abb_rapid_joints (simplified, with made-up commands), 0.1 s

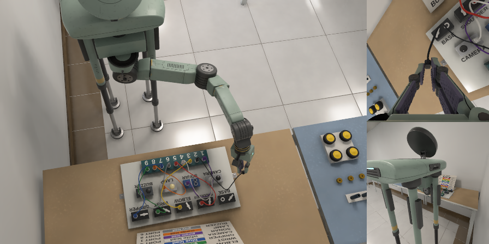R joints -78 85 66 81 106 89 43, 763 411 175, 39 12 -91, -60 -72 -35, 13. Torso joints 603. Base. Camera 1052 -5 1533, -38 14 -92, 23 97 6
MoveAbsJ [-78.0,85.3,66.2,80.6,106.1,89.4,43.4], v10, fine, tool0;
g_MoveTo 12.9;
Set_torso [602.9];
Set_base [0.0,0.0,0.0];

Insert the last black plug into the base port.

MoveAbsJ [-79.0,81.1,63.1,86.5,105.7,86.3,28.8], v300, fine, tool0;
g_MoveTo 0.1;
Set_base [0.1,0.0,0.0];
